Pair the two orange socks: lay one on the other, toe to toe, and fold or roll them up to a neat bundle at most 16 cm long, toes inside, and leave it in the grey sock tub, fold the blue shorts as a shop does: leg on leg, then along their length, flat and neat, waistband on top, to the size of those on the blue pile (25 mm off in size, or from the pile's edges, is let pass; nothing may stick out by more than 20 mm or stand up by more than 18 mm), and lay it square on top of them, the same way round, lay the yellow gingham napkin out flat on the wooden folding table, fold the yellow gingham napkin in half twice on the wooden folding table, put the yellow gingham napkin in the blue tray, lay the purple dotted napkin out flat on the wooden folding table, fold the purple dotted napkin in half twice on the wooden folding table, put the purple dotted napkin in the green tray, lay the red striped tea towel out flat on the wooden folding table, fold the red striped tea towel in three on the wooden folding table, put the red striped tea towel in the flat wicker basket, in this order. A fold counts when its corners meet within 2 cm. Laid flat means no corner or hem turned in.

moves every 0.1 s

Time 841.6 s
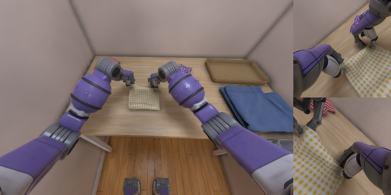C554 R512624358497600492473507596018t516529624i524562625m506563625r490540565e563585277 L477613350505600493475495403000t517458623i524443625m506444625r490457556e431588270 E500554

R501501499506500502500t501517495i499492497m500492497r500500497
R501500499506500502500t501516495i499493498m500493498
R500500499506500502500i499495499r500500497
R500500499i499495499m500496499
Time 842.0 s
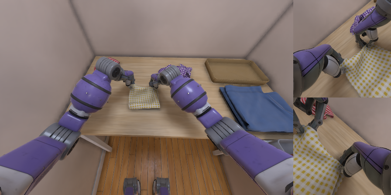C554 R512624358494600501473497596001t516541621i523556623m506557623r490540561e566587274 L477613350505600493475495403000t517458623i524443625m506444625r490457556e431588270 E500554

Rt501509497m500495498r500501497
Ri499494498r500501497
Rt501510496m499494498
Ri499493498r500501498
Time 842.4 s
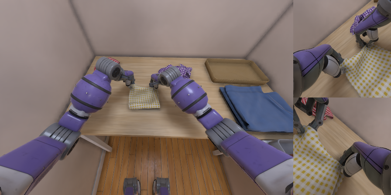C554 R512624358494600502473497596000t516541621i523555624m506557623r490541557e566587273 L477613350505600493475495403000t517458623i524443625m506444625r490457556e431588270 E500554

hold
Rt501511496r500501499
Ri499493498m500494498r500501499
R500500500
Rt501512496
R500500500m500494498
Ri499493497m500493497
